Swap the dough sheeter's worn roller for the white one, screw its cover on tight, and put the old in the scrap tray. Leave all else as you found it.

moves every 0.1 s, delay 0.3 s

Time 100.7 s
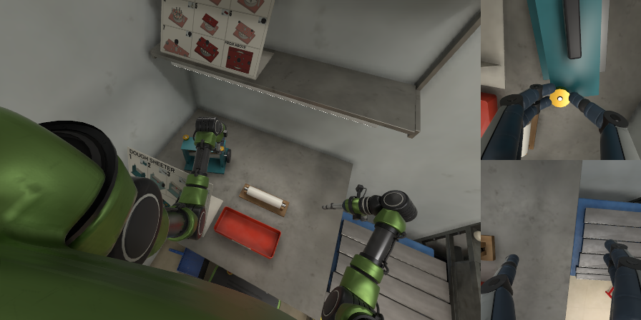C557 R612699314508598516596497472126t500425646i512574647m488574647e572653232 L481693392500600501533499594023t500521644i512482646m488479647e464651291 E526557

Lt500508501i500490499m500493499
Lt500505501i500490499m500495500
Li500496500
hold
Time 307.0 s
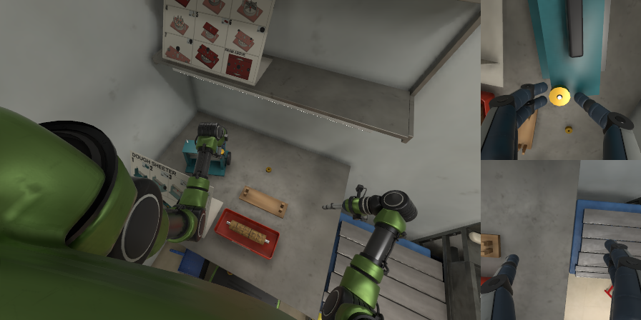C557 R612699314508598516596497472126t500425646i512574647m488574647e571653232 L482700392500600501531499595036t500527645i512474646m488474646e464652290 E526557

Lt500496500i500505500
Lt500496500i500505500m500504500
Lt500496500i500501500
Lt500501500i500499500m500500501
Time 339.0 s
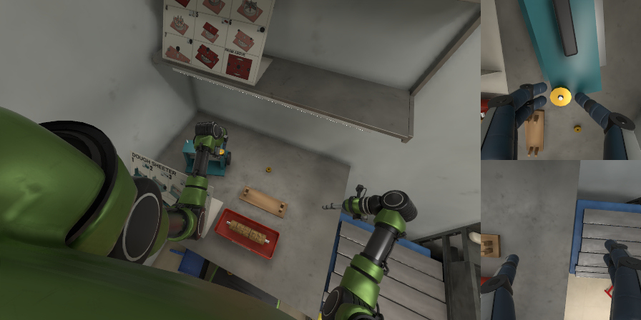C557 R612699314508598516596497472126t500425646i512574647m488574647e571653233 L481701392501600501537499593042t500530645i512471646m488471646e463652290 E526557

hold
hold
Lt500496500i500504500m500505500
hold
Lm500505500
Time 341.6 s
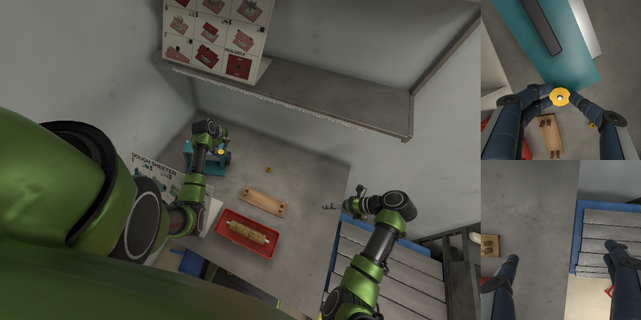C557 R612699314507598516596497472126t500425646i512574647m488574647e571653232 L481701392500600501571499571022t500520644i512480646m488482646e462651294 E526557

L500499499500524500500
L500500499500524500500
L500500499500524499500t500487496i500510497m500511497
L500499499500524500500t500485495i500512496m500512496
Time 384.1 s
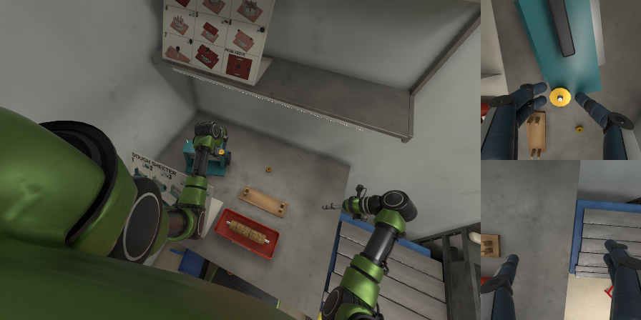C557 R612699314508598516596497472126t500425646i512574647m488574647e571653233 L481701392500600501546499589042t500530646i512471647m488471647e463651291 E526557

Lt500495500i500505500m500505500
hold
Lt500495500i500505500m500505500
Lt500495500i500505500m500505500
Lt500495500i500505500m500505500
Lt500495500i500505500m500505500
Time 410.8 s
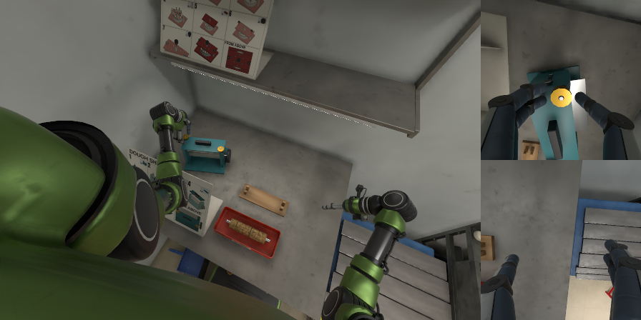C557 R612699314508598516596497472126t500425646i512574647m488574647e571653232 L436694410500600500524500597042t500530646i512471646m488471647e451644310 E526557

hold
hold
hold
hold
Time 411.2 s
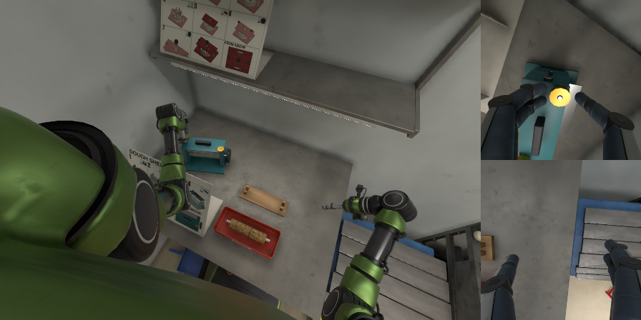C557 R612699314508598516596497472126t500425646i512574647m488574647e571653232 L436694410500600501500499600042t500530646i512471646m488471647e452644308 E526557

Lt500495500i500505500m500505500
hold
Lt500495500m500505500
Lt500495500i500504500m500505500
Lt500495500i500504500m500505500
Lt500495500i500504500m500505500
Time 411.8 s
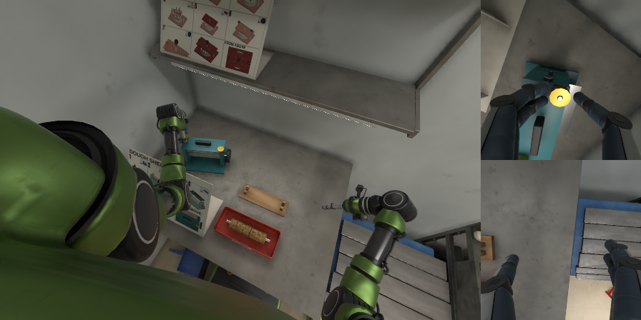C557 R612699314508598516596497472126t500425646i512574647m488574647e571653232 L436694410500600501500499600034t500526646i512475646m488475647e452644308 E526557

Lt500495500i500504500m500501500
Lt500500499i500504501
Lt500500499i500504500
Li500505500
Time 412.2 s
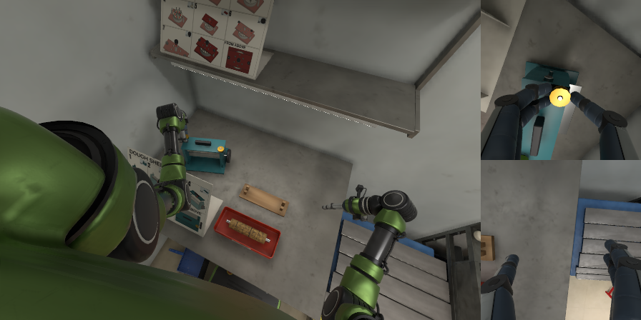C557 R612699314508598516596497472126t500425646i512574647m488574647e571653232 L436694410500600501500499600026t500522646i512478646m488479647e452644308 E526557

Lt500496499i500502499m500504499
Lt500489497i500506498m500509498
Lt500483494i500511496m500513496
Lt500482493i500512495m500514495
L500499499500503500500i500513495m500514495
L500499498500507500500
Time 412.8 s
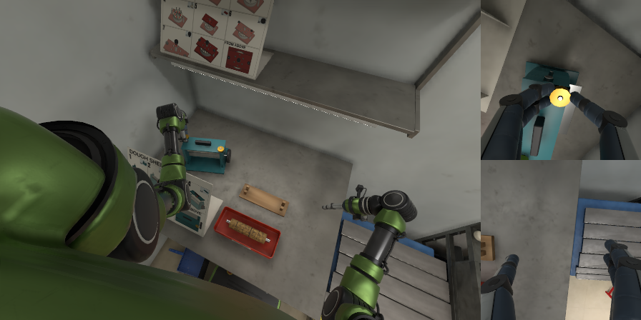C557 R612699314508598516596497472126t500425646i512574647m488574647e571653232 L436694410500600501500499600022t500520645i512482647m488480647e452644308 E526557

L501499498500513500500
L501499498500518500500
L501499498500522500500
L501499498500524500500
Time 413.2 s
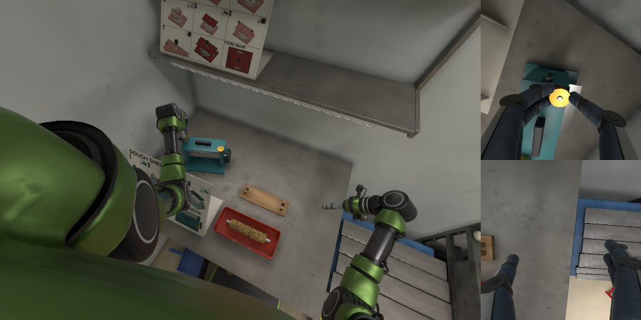C557 R612699314508598516596497472126t500425646i512574647m488574647e571653232 L436694410500600501507499600021t500520645i512483646m488480647e452644309 E526557

L501499498500525500500
L500499498500525500500
L500499498500525500500
L501499498500525500500
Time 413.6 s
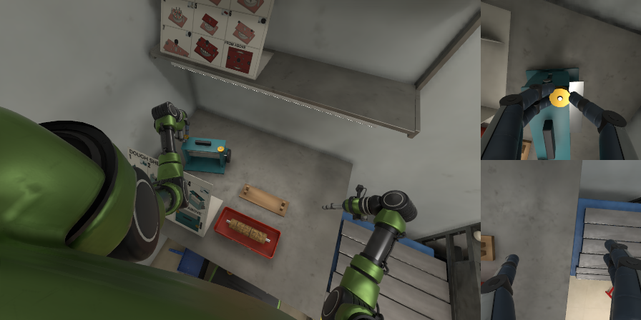C558 R612699314508598516596497472126t500425646i512574647m488574647e571653232 L436694410500600501533499594021t500520645i512483646m488480647e450643310 E526557

L501499498500525499500
L501499498500524499500
L500499498500524499500
L501499498500524500500
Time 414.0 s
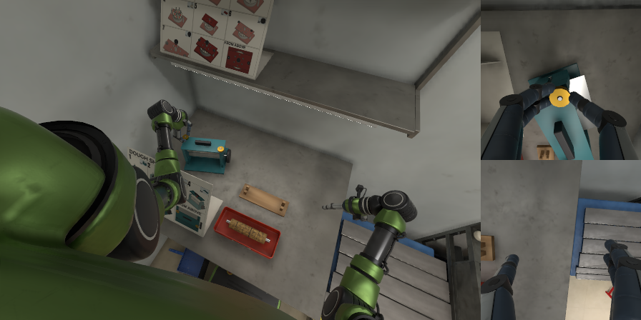C558 R612699314508598516596497472126t500425646i512574647m488574647e571653232 L435694410500600501559499581021t500520645i512483646m488480647e448641313 E526557

L501499497500525500500
L501499497500525500500
L500499497500525500500
L500499497500524500500
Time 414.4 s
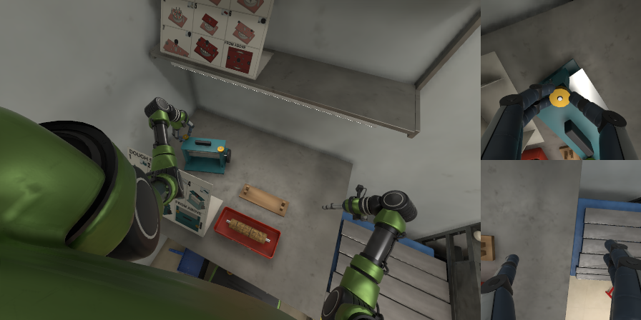C558 R612699314508598516596497472126t500425646i512574647m488574647e571653232 L435694411500600501579499561021t500520645i512483646m488480647e446638317 E526557

L500499497500524500500
L500499497500524500500
L500499497500525500500
L500499497500525500500
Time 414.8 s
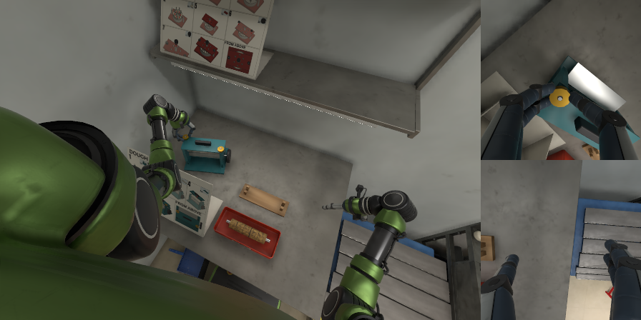C558 R612699314508598516596497472126t500425646i512574647m488574647e571653232 L435694410501600501592499539021t500520645i512483646m488480647e444636320 E526557

L500499497499524500500
L500499497499524500500
L500499497499524500500
L499499497500525500500
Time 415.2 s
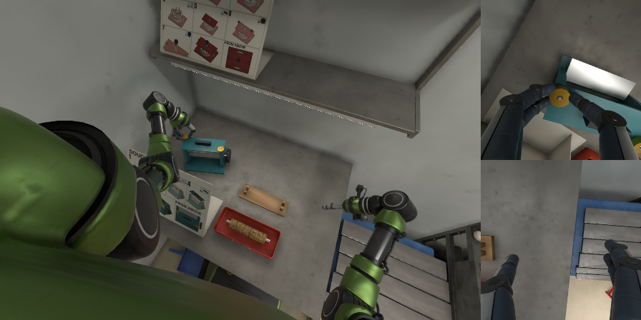C558 R612699314508598516596497472126t500425646i512574647m488574647e571653232 L435694411501600501599499510021t500520645i512483646m488480647e443632325 E526557

L499499497500525500500
L499500497500524500500
L499499497500524500500
L499499497500524501500
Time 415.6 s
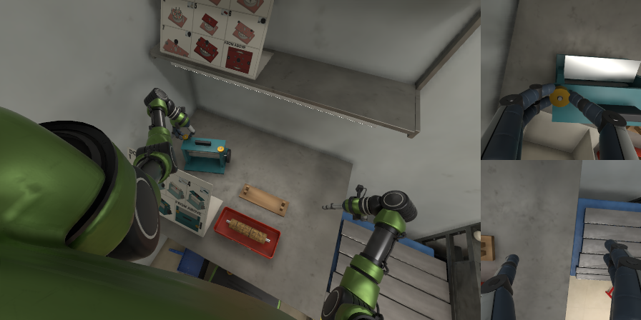C558 R612699314508598516596497472126t500425646i512574647m488574647e571653232 L435694411501600501598499478021t500520645i512483646m488480646e442625332 E526557

L499499497500523501500
L499499497499520501500
L499499497499514500500
hold
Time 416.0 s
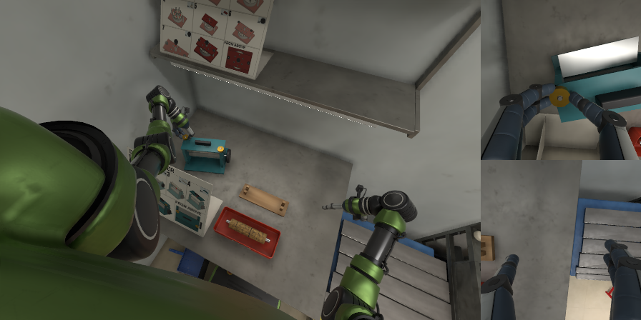C558 R612699314508598516596497472126t500425646i512574647m488574647e571653232 L435694411501600501588499452021t500520645i512483646m488480646e442620337 E526557

L499499497500503501500
hold
hold
hold
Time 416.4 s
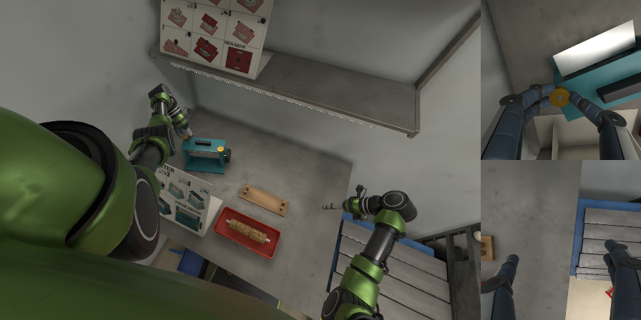C558 R612699314508598516596497472126t500425646i512574647m488574647e571653232 L435694411502600500581498441021t500520645i512483646m488480646e441616339 E526557

Lt500488496i500509497m500511497
Lt500496499i500503499m500504499
Lt500501500i500499500m500499500
Lt500502500i500498500m500498500
Lt500503500i500497500m500497500
Lt500504500i500496500m500496500
Lt500508500i500490500m500493500
Lt500506500i500490500
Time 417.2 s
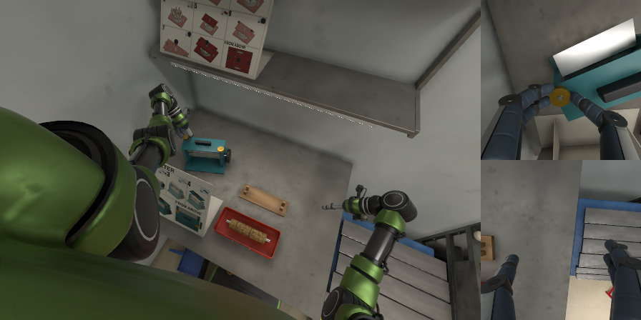C558 R612699314508598516596497472126t500425646i512574647m488574647e571653232 L435694411501600500581499441025t500522645i512481646m488478647e442616339 E526557

Li500494500
hold
L500498498500499500500
L500498499500492500500
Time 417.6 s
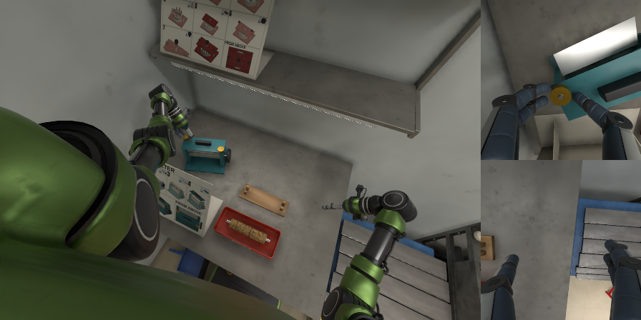C557 R612699314508598516596497472126t500425646i512574647m488574647e571653232 L435694411501600500581499441040t500529645i512472647m488472647e442616339 E526557

L500498499500484500500
L500499499500473500500
L500499498500466500500
L500499498501461500500
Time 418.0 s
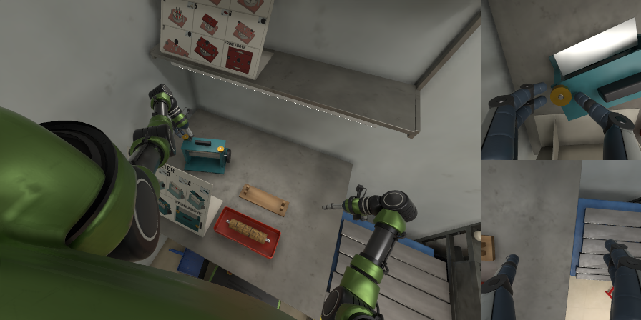C558 R612699314508598516596497472126t500425646i512574647m488574647e571653232 L435694411501600499583499445042t500530645i512471647m488471647e442618338 E526557

L501499498501459500500
L501499498501459500500
L501498498500459499500
L501498498500459499500
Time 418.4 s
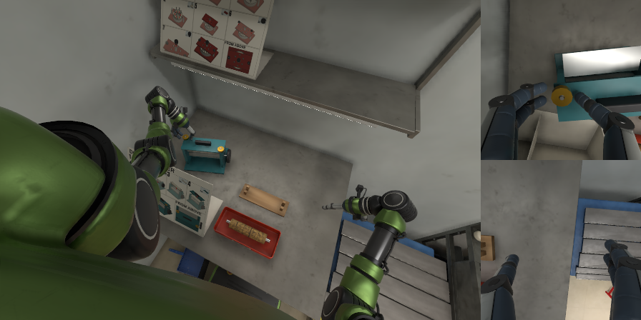C558 R612699314508598516596497472126t500425646i512574647m488574647e571653232 L435694411501600500598499481042t500530645i512471647m488471647e442627330 E526557

L501499499501459500500
L501499499501459500500
L501499499501459500500
L500499498500459500500
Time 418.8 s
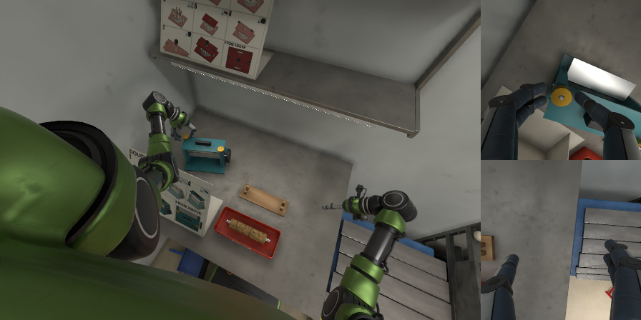C557 R612699314508598516596497472126t500425646i512574647m488574647e571653232 L435694410501600500596499529042t500530645i512471647m488471647e444634322 E526557

L500499498500459500500
L501499498500460501500
L501499499501460501500
L501499499501459501500
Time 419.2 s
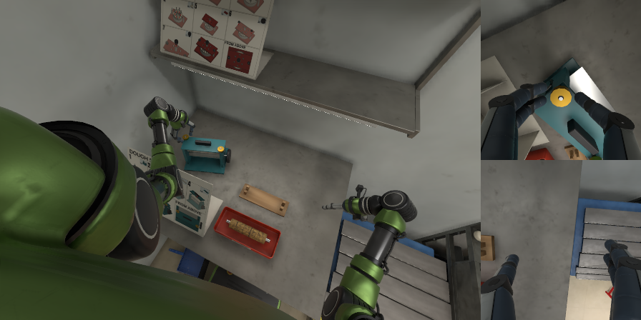C557 R612699314508598516596497472126t500425646i512574647m488574647e571653232 L435694410501600500571499571042t500530645i512471647m488471647e447640315 E526557

L500499499501460500500
L501499499500466500500
L500498500501473500500
L500498500501484500500
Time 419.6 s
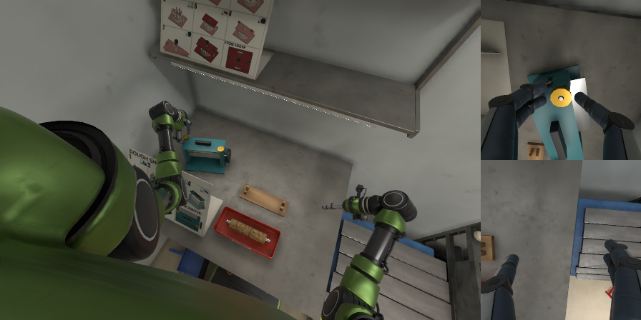C557 R612699314508598516596497472126t500425646i512574647m488574647e571653232 L435694410500600501536499593042t500530645i512471647m488471647e450643311 E526557

hold
L500499499500498500500
hold
hold
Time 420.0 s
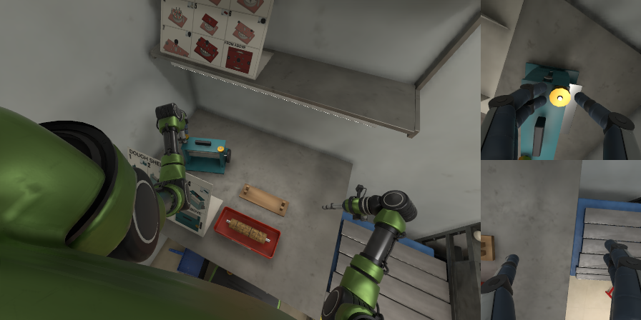C557 R612699314508598516596497472126t500425646i512574647m488574647e571653232 L436694411500600501501499600042t500530645i512471647m488471647e452644308 E526557

Lt500496500i500504500m500505500
Li500505500
Lt500496500i500505500m500505500
Lt500496500i500505500m500505500
Lt500496500i500505500m500505500
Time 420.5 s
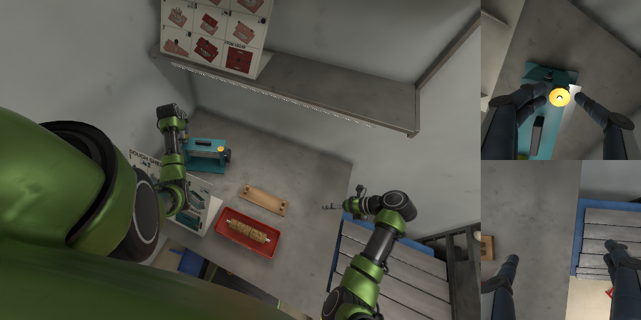C557 R612699314508598516596497472126t500425646i512574647m488574647e571653232 L436694411500600501500499600040t500529645i512471647m488472647e452644309 E526557

Lt500496500i500505500m500505500
Lt500496500i500505500m500506500
Lt500496500i500505500m500500499
Lt500501500i500502500m500500499
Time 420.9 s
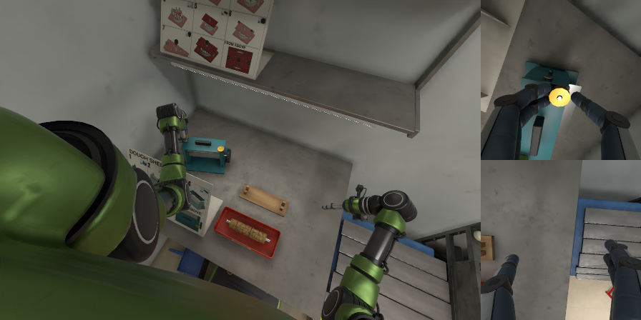C557 R612699314508598516596497472126t500425646i512574647m488574647e571653232 L436694411500600501500499600027t500523645i512478647m488478647e452644309 E526557

Lt500494498i500504498m500507498
Lt500489496i500508497m500512497
Lt500488496i500509497
hold
L501499499500505500500
L501499498500510500500
L501499498500516500500
L501499498500521500500
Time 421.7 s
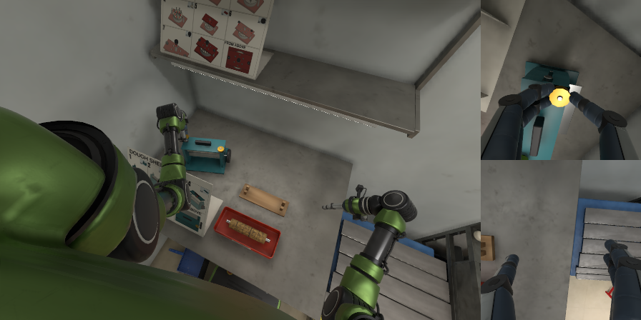C557 R612699314508598516596497472126t500425646i512574647m488574647e571653232 L436694411500600501501499600022t500520645i512482646m488480647e452644309 E526557

L501499498500524500500
L501499498500525500500
L501499498500524500500
L501499498500524500500t500487496i500509497m500511497
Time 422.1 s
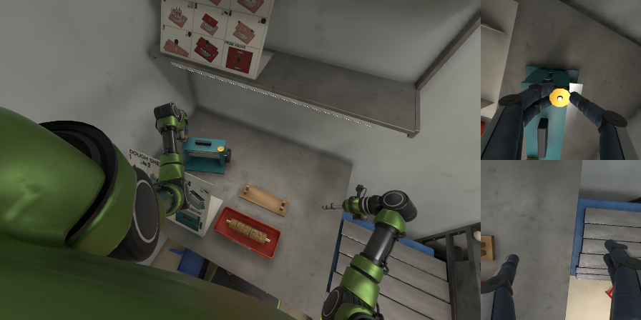C557 R612699314508598516596497472126t500425646i512574647m488574647e571653232 L436694410500600501519499598022t500520645i512482646m488481647e451643310 E526557

L501499498501524500500t500488496i500508497
L501499498501525500500
L500499498500525500500t500486495i500510497m500512496
L500499498500525500500t500485494i500511496m500513495
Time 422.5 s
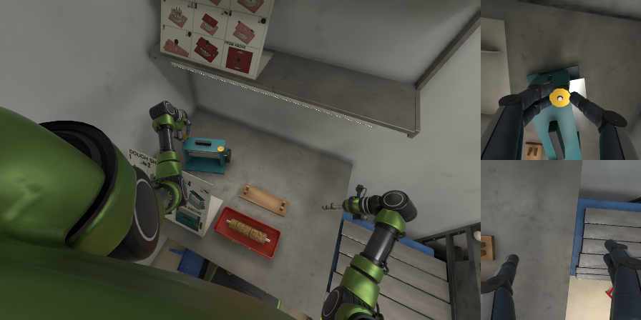C557 R612699314508598516596497472126t500425646i512574647m488574647e571653232 L436694410500600501546499589022t500520645i512482646m488481647e449642312 E526557

L500499498500524500500t500486495i500509497m500512496
L501499498500524500500t500485494i500510496m500513496
L501499498500524500500t500484494i500511496
L500499497500525499500t500486494i500510496m500512496
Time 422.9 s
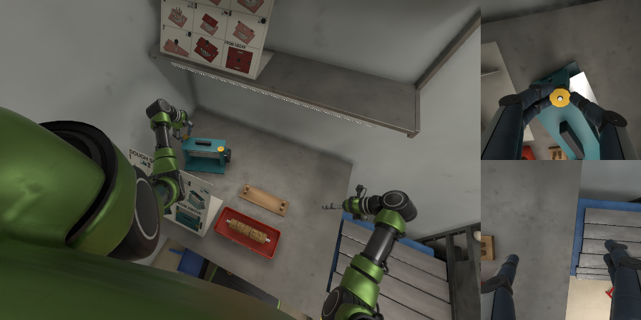C557 R612699314508598516596497472126t500425646i512574647m488574647e571653232 L436694410500600501568499574021t500520645i512483646m488481647e447640314 E526557

L500499497500525499500t500484494i500511496m500514495
L500499497500524500500
L500499497500524500500m500513496
L500499497500524500500
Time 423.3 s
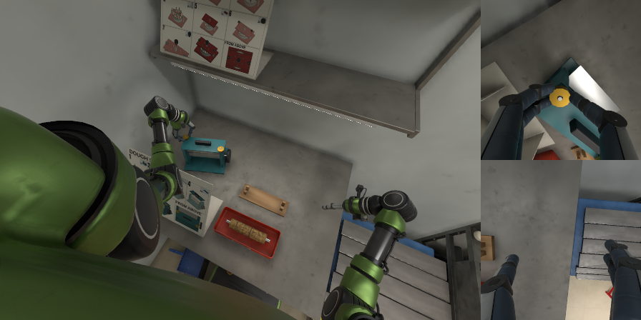C558 R612699314508598516596497472126t500425646i512574647m488574647e571653232 L435694410501600501588499548021t500520645i512483646m488481646e445636319 E526557

L500499497499524500500
L500499497499524500500
L500499497500525500500
L500499497500525500500
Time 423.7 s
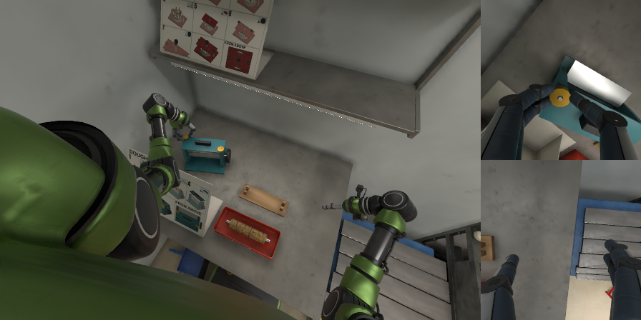C558 R612699314508598516596497472126t500425646i512574647m488574647e571653232 L435694410501600501598499522021t500521645i512483646m488481646e443632324 E526557

L500499497500525500500
L500499497500524500500
L500499497500524500500
L500499497500524500500
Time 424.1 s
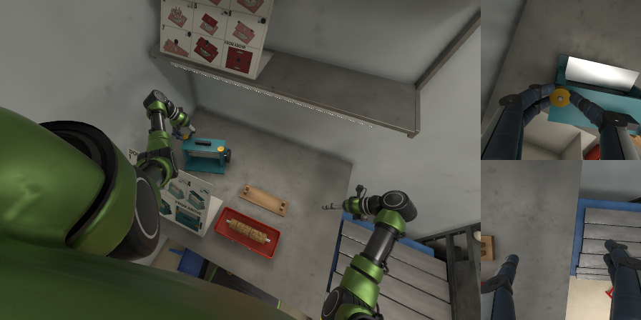C558 R612699314508598516596497472126t500425646i512574647m488574647e571653232 L435694411501600501600499496021t500520645i512483646m488481646e442629328 E526557

L499499497499524501500
L499499497499524501500
L499499497500521501500
L499499497500517500500
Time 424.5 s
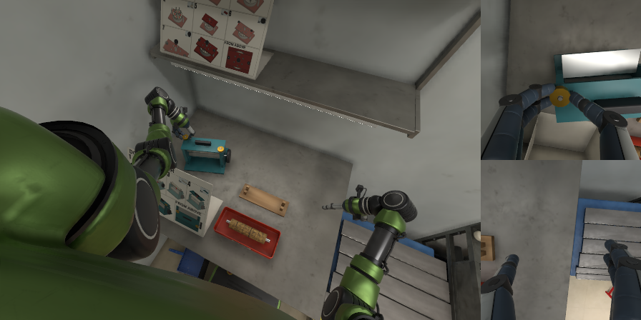C558 R612699314508598516596497472126t500425646i512574647m488574647e571653232 L435694411502600501594499465021t500520645i512483646m488481646e441622335 E526557

L499499497500511500500
hold
hold
hold
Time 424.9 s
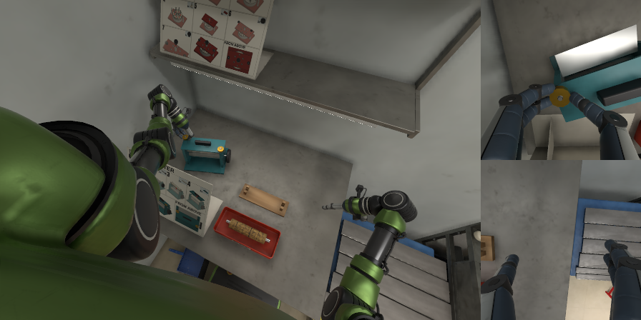C558 R612700314508598516596497472126t500425646i512574647m488574647e571653232 L435694411502600500582499443021t500520645i512483646m488481646e441617339 E526557

Lt500488496i500508497m500510497
Lt500496499i500503499m500504499
Lt500501500i500499500m500499500
Lt500502500i500498500m500498500
Lt500503500i500497500m500497500
Lt500504500i500496500m500496500
Lt500508500i500490500m500492500
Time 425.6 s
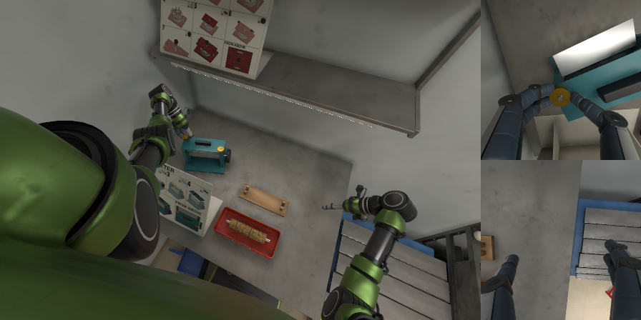C558 R612699314508598516596497472126t500425646i512574647m488574647e571653232 L435694411502600500581498441024t500522645i512481646m488480647e442616339 E526557

Li500492500
Lt500503500
hold
L501498499500499500500
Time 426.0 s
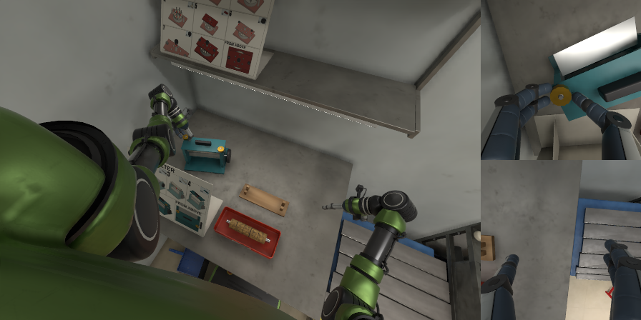C557 R612699314508598516596497472126t500425646i512574647m488574647e571653232 L435694411501600500581499441037t500528645i512475646m488474647e442616340 E526557

L501498499500492500500
L500498499500484500500
L500499498500473500500
L500499498500466500500
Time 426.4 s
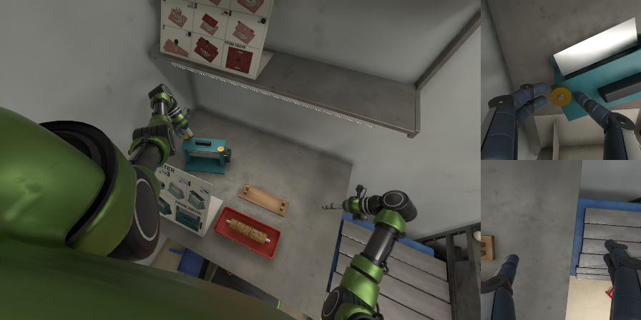C558 R612699314508598516596497472126t500425646i512574647m488574647e571653232 L435694411501600499581499442042t500530645i512471646m488471647e442616340 E526557

L500499498500461500500
L501498498501460500500
L501498498501459500500
L501499498501459500500
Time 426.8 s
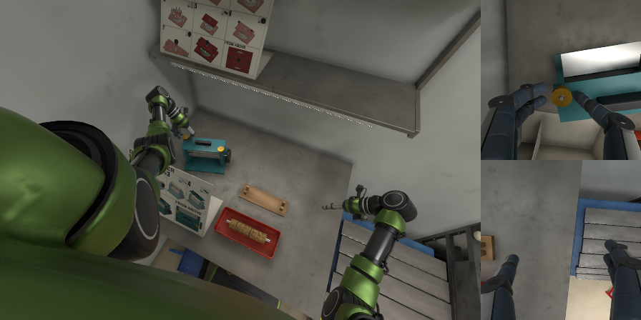C558 R612699314508598516596497472126t500425646i512574647m488574647e571653232 L435694411501600499597499475042t500530645i512471646m488471647e442624333 E526557

L501499498500459500500
L501499498500459500500
L500499498500459500500
L500499498501459500500
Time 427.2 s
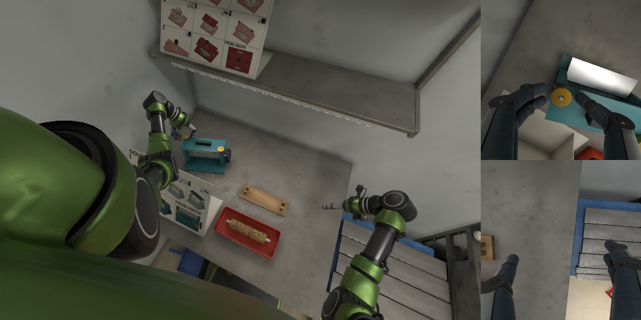C557 R612699314508598516596497472126t500425646i512574647m488574647e571653232 L435694411501600500599499517042t500530645i512471646m488471647e443631326 E526557

L500499498501459500500
L501499498501459500500
L501499499500459500500
L502499499500459500500
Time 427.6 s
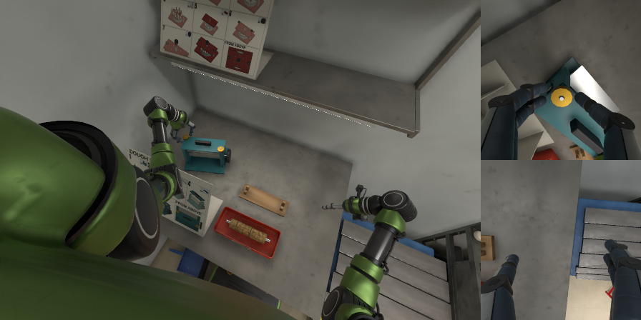C557 R612699314508598516596497472126t500425646i512574647m488574647e571653232 L435694410501600500579499561042t500530645i512471646m488471647e445638318 E526557

L501499499500459501500
L501498499501461501500
L500499499501466501500
L500498500501473500500
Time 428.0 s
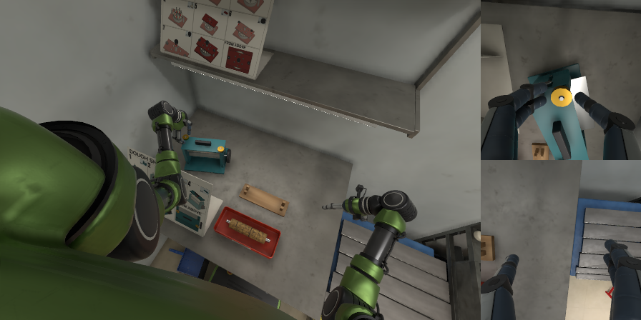C557 R612699314508598516596497472126t500425646i512574647m488574647e571653232 L436694410501600500536500593042t500530645i512471646m488471647e450643311 E526557

L500499500500484500500
hold
L500499499500498500500
L500499499
